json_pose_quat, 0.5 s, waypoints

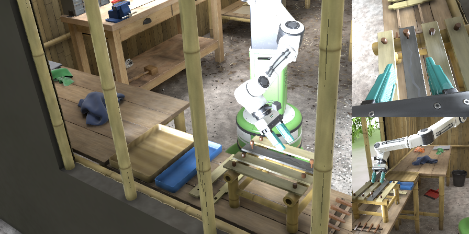R 961 246 249, 23 63 -74, 94 -34 0, 54. Camera 2348 442 1190, -79 -35 -50, -34 93 -11
{"arm": {"position": [0.961, 0.246, 0.249], "rotation": [0.207, -0.763, -0.538, -0.294], "gripper": 0.054}}

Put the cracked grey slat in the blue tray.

{"arm": {"position": [0.957, 0.232, 0.197], "rotation": [0.191, -0.770, -0.544, -0.273]}}
